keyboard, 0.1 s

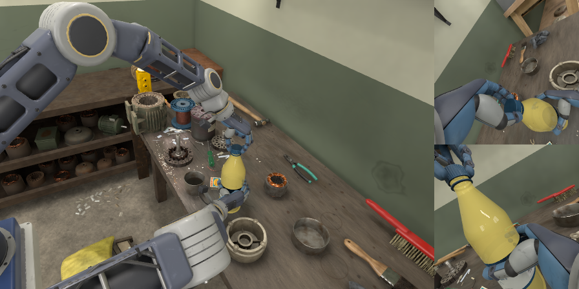R 88 663 651, -3 18 98, 100 -4 4, 68, tips 15 -1 105, 18 79 105, 4 79 105, -11 80 102. L 89 510 649, 0 100 1, -100 0 6, 24, tips 14 -18 104, 19 -55 105, 3 -56 105, -8 -36 47. Camera 768, 3 61 79, 100 -6 0

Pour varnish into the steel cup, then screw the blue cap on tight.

R> x14 L> e9 x15
